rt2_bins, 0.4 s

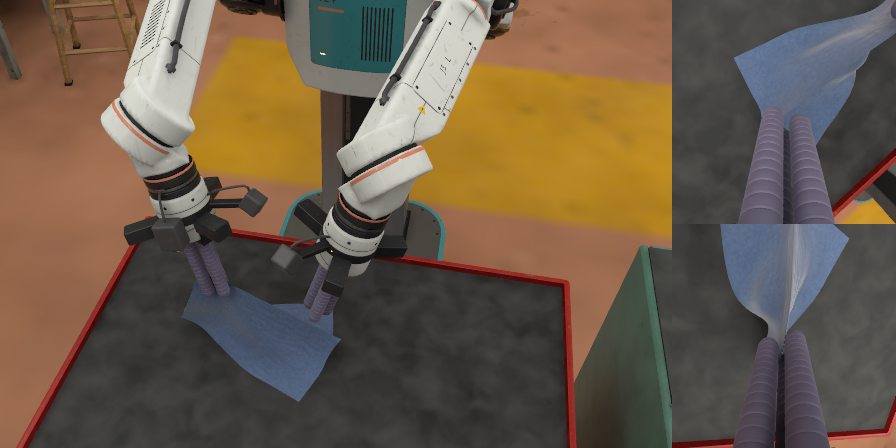R 805 -63 1059, 17 27 -95, 51 80 32, 9. L 811 75 1058, 15 -29 -95, -53 -83 16, 9. Camera 1327 205 1766, -68 -14 -72, -20 98 0

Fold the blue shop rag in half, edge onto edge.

0 128 128 128 128 128 128 255 128 128 125 120 127 128 150
